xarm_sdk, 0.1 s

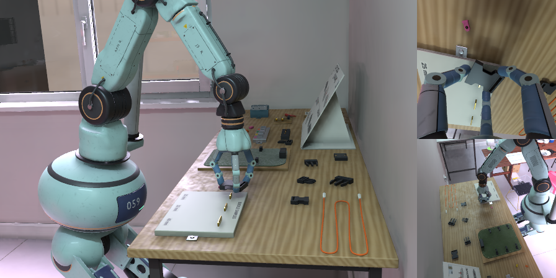R 387 -11 49, 0 0 -100, 100 -1 0, 58, tips 0 -41 147, 29 16 148, -33 18 149. Base. Camera 961 -1192 482, -47 85 -23, 88 47 -5
arm.set_servo_cartesian([386.7, -11.1, 49.0, -179.9, 0.0, 89.4])
arm.set_gripper_position(348)
arm.move_thumb(0.0, -41.1, 147.5)
arm.move_index(28.7, 15.8, 148.2)
arm.move_middle(-32.6, 18.3, 149.2)
base.move(0.0, 0.0, 0.0)

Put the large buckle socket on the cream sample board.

arm.set_servo_cartesian([388.2, -19.7, 55.3, -180.0, 0.0, 90.7])
arm.set_gripper_position(260)
arm.move_thumb(0.0, -39.3, 147.2)
arm.move_index(22.2, 13.8, 146.8)
arm.move_middle(-27.9, 17.4, 148.3)
